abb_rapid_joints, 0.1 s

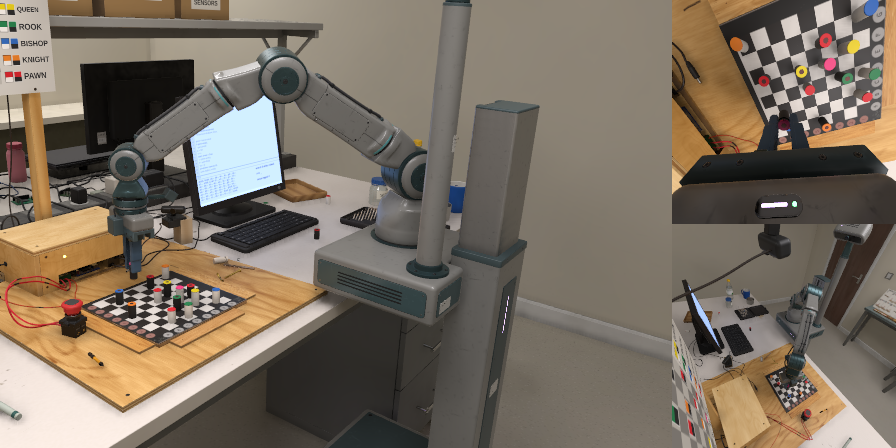R joints -57 51 -10 77 11 52 -34, 448 484 88, 0 1 -100, -98 20 0, 16. Torso joints 545. Base. Camera -580 1248 622, 53 -78 -33, -82 -57 6
MoveAbsJ [-57.2,50.9,-10.2,77.3,10.6,52.1,-34.0], vmax, fine, tool0;
g_MoveTo 15.5;
Set_torso [544.9];
Set_base [0.0,0.0,0.0];

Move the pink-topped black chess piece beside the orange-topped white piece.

MoveAbsJ [-53.4,47.7,-8.6,82.4,9.0,50.3,-41.8], vmax, fine, tool0;
g_MoveTo 0.4;
Set_base [-0.1,0.0,0.0];
